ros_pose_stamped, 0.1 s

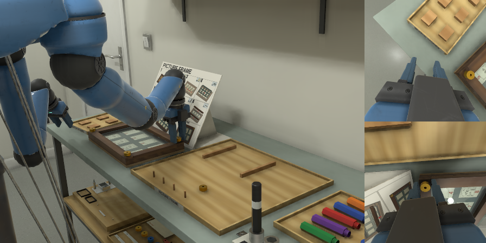R 611 101 905, 0 0 -100, -100 2 0, 32. L 393 576 916, 49 29 -82, 51 -86 0, 46. Base. Camera -360 -1065 1470, 62 72 -31, 75 -66 -5
right_pose: {position: {x: 0.6106, y: 0.1009, z: 0.9047}, orientation: {x: 0.701, y: -0.713, z: 0.001, w: 0.000}}
right_gripper: {position: 0.0325}
left_pose: {position: {x: 0.3930, y: 0.5758, z: 0.9156}, orientation: {x: -0.921, y: -0.251, z: -0.287, w: 0.080}}
left_gripper: {position: 0.0462}
base: {forward: 0.0000, left: 0.0000, turn_left: 0.000}

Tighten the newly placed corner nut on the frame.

right_pose: {position: {x: 0.6109, y: 0.1009, z: 0.9048}, orientation: {x: 0.838, y: -0.546, z: 0.001, w: 0.000}}
left_pose: {position: {x: 0.3932, y: 0.5757, z: 0.9155}, orientation: {x: -0.921, y: -0.251, z: -0.287, w: 0.080}}
base: {forward: 0.0000, left: 0.0001, turn_left: 0.000}
